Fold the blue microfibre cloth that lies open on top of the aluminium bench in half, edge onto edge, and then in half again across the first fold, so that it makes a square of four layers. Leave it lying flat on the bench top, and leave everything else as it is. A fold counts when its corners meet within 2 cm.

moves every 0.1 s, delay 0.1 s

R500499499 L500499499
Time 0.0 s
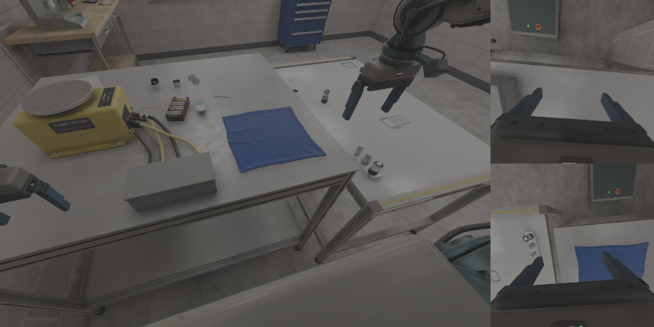C549 R578577359500600500404500472110e624486289 L380604301500600500404499472110e369482241

R500496499 L500496499
R500489499e498490501 L500490499e501491502
R500480498e499481500 L500480499e501482501
R500471498e498474500 L500472498e501474500
R500469498e498471500 L500468498e501472499
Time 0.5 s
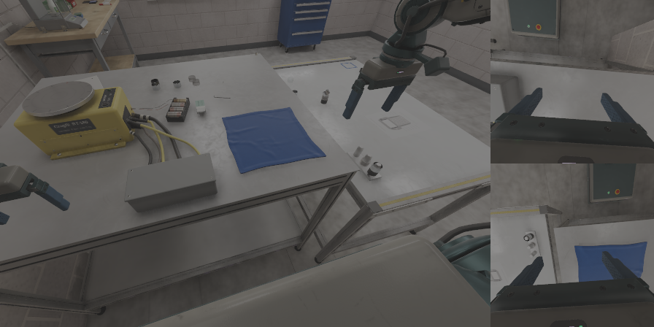C549 R578576359500600500404500472110e624486289 L380603301500600500404500472110e369481240

R500470499e498471501 L500470498e501472500
R500472499e498472502 L500472499e501473502
R500477499e499475503 L500478499e500476505
R500485499e500482504 L500486499e499483506
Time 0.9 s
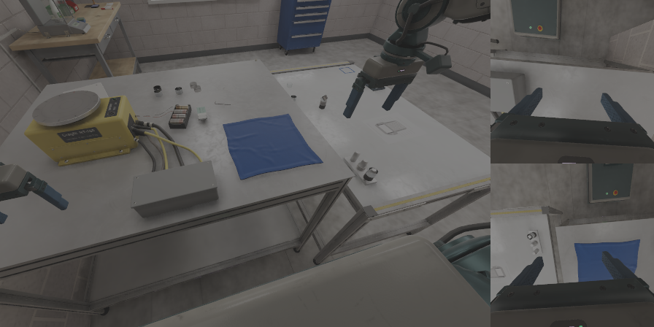C549 R578575359500600500404500472110e624484289 L380602301500600500404499472110e369480240

L500493499
hold
hold
hold
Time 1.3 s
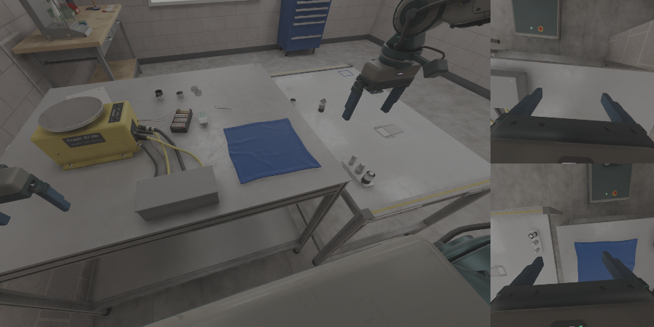C549 R578577359500600500404500472110e624486290 L380604301500600500404499472110e369482241

hold
R498499498500502502500
R493500498500504505500
R487502498500509509500
R480502498500513513500
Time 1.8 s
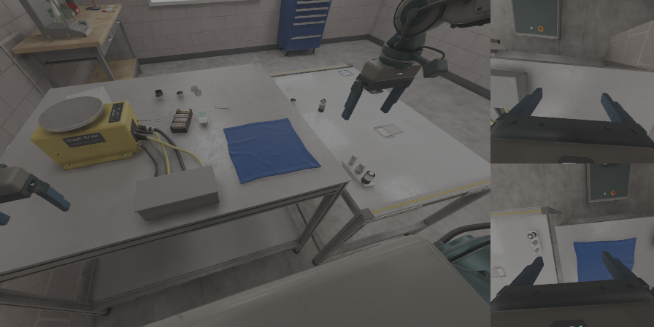C549 R577577359499600500404499473110e625486289 L380604301500600500404499472110e369482241

R473502498499518518500
R466500499497523523500
R460497500495528528500
R456493502492533532500
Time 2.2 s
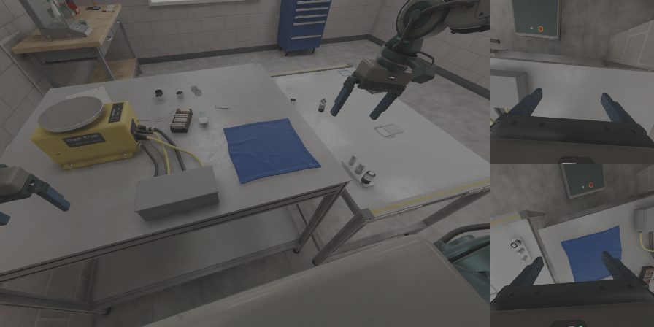C549 R568578359479598501402479493110e628490289 L380604301500600500404499472110e369482241

R453487505488537536500
R453479509483541540500
R455472513478545543500
R461465518472548546500
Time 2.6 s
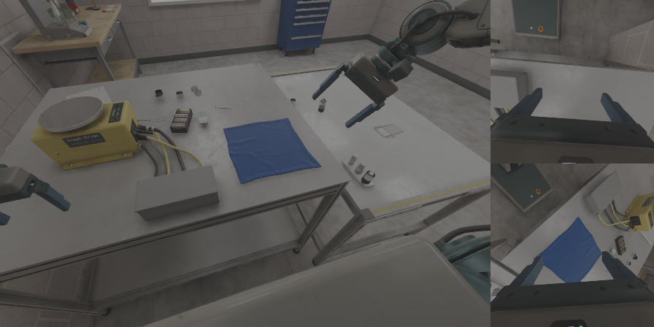C549 R552575360443582506424445536110e635500289 L380604301500600500404499472110e369482241

R468461523466549549500
R479458528459549552500
R490459533453548555500
R502465537446546558500
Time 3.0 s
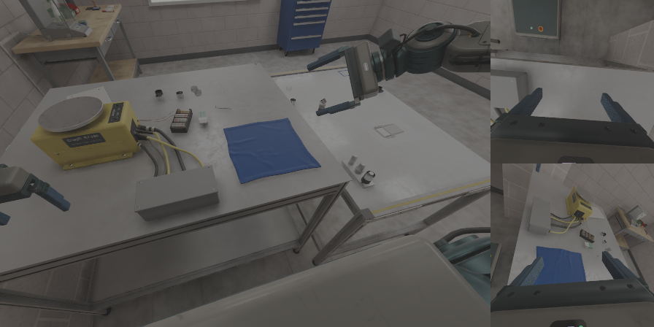C549 R540563368415546524494446584110e644515288 L380604301500600500404499472110e369482241

R513474539441544560500
R522487538436540562500
R527502535432537563500
R531519532429535564500
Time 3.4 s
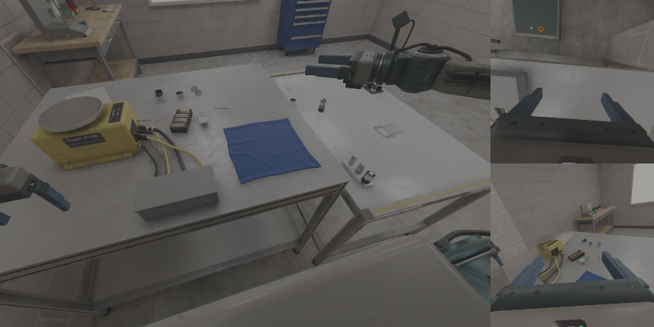C549 R543553381416511553553526580110e650535287 L380604301500600500404499472110e369482241

R532537527427534563500
R530553521428533559500
R525566512430531552500
R517572501434527545500
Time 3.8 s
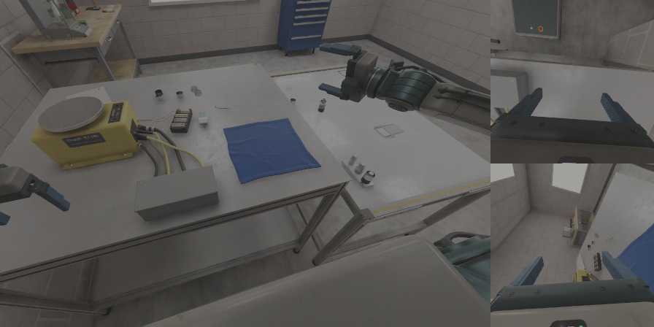C549 R553564392437512576520598502110e652559286 L380604301500600500404499472110e369482241

R508574490438524537500
R503571482444521529500
R502566478450517519500
R505559478458514509500
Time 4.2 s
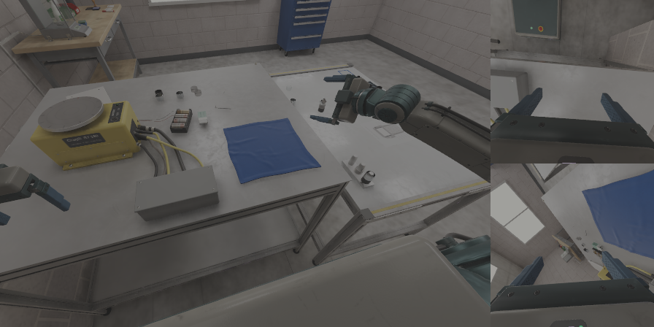C549 R558589392448543574466569436110e648581286 L380604301499600500404499472110e369481240

R509552479465510502500
R513547481470508496500
R516541482474506494500
R515536481476504493500
